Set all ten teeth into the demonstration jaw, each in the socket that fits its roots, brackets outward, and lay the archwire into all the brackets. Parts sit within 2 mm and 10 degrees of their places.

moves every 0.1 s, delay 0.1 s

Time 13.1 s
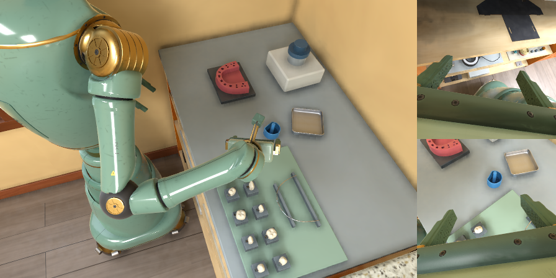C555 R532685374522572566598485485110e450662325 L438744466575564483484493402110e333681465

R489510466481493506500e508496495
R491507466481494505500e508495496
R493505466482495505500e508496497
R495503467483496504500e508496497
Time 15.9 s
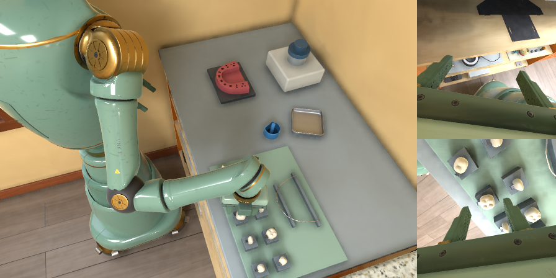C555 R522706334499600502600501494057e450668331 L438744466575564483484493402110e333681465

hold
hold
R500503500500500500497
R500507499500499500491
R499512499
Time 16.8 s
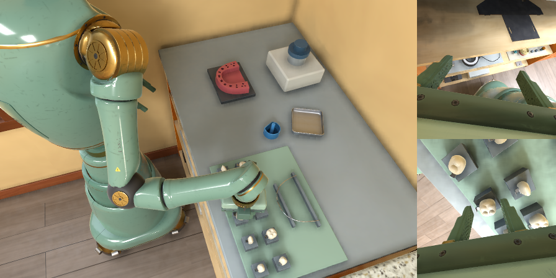C555 R522712334499600502600501496048e449671335 L438744466575564483484493402110e333681465

R500500500500500500503
R500500500
R500500500500500500495
hold
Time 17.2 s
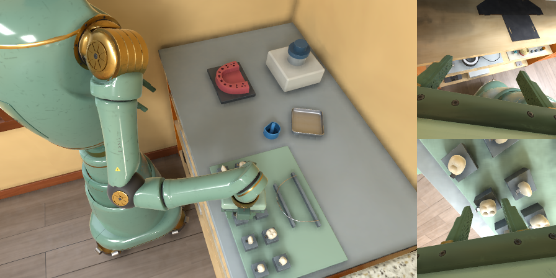C555 R522713334499600502600501496045e449671335 L438744466575564483484493402110e333681465

hold
R500499500500500500495
hold
R500500499500500500495
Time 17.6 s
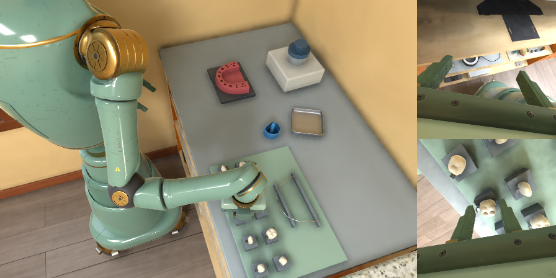C555 R522713334499600502600501496041e449671335 L438744466575564483484493402110e333681465

hold
R500500500500500500495
hold
R500500500500500500495
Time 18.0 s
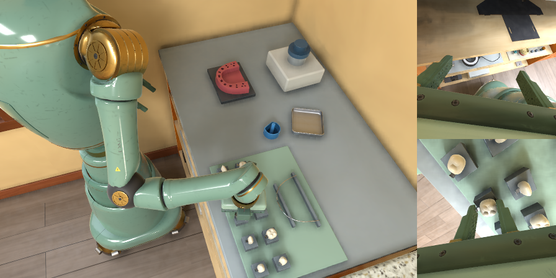C555 R522713334499600502600501496033e449671335 L438744466575564483484493402110e333681465

hold
R500500500500500500495
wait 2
R500496500e500501501
R500493500
R500489501
R500486500
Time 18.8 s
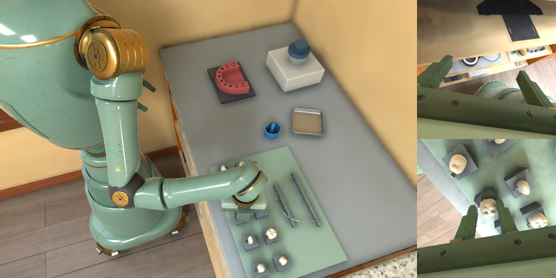C555 R522710334499600502600501496033e449670334 L438744466575564483484493402110e333681465

R500484500
R500484501
R500485501
R500485500
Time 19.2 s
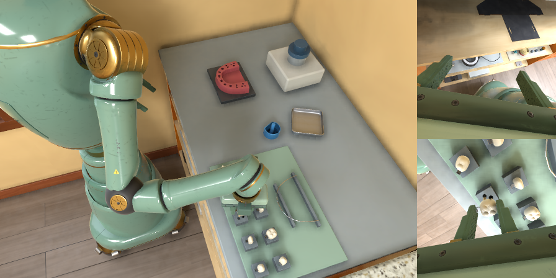C555 R522703334499600502600501496033e450666328 L438744466575564483484493402110e333681465

R500489500
R500494499e501498498
R500497499
hold
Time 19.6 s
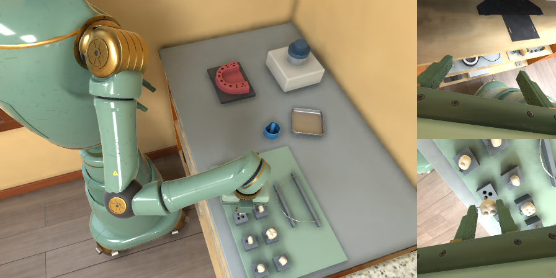C555 R522700334499600502600501496033e450664326 L438744466575564483484493402110e333681465

hold
hold
R502498510500501500500
R505496521500503500500
R509495533500505500500
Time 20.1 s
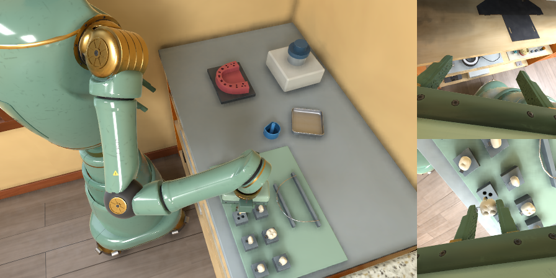C555 R523699337499600502600501494033e452663325 L438744466575564483484493402110e333681465

R512494543500507500500e524495496
R512493547500507500500
R512493547501507500500
R508495547501508500500e532493500
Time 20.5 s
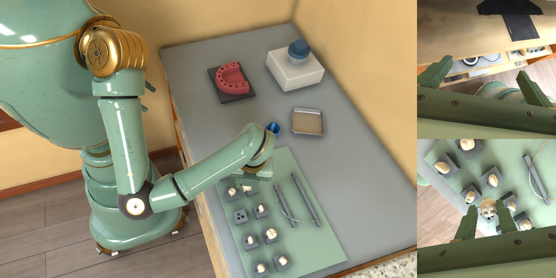C555 R527697355499600501599501485033e464659323 L438745466575564483484493402110e333681465

R503497548501509500500
R501498550501509500500
R502498552501509500500e536495511
R502498552501509500500
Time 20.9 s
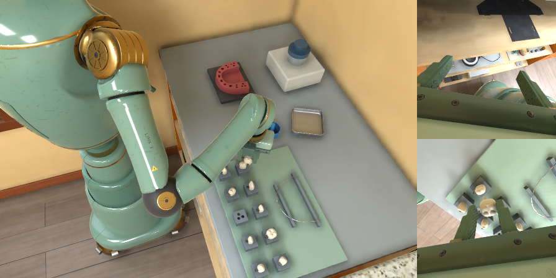C555 R529696376500600501596501472033e480656326 L438744466575564483484493402110e333681465

R502498552501509500500
R502498551502509500500e538496524
R502497551502509500500
R501497551501509500500e532501534
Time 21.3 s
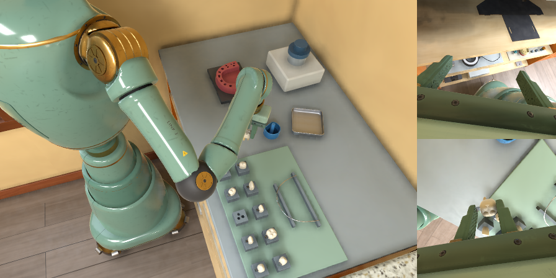C555 R529696398500600501591501459033e497653337 L438745466575564483484493402110e333681465

R501497550501509500500
R500498550502509500500
R499498550501510500500e517511544
R498499550501510500500
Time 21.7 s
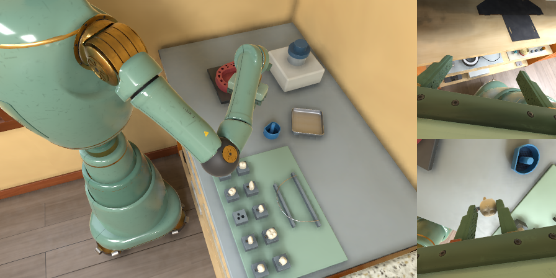C555 R529695419500600501584501446033e507656354 L438745466575564483484493402110e333681465

R497501551501511499500
R497502551501511499500
R498501551501511500500e502509549
R498501550501511500500
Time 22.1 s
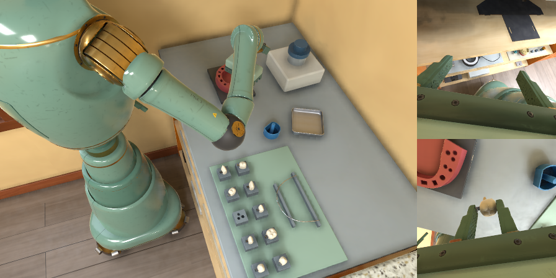C555 R527696440500600501574500433033e510659375 L438745466575564483484493402110e333681465

R498502550501511499500
R498501550501512499500
R497501550501512500500e490501550
R497503549501511500500
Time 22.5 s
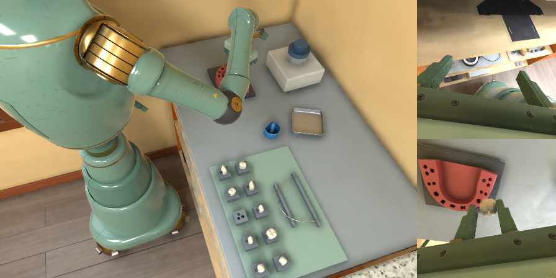C555 R526697461500600501561500421033e508660397 L438745466575564483484493402110e333681465

R497506549501511499500
R496509549501512499500
R495512546501512499500
R497510534501508499500
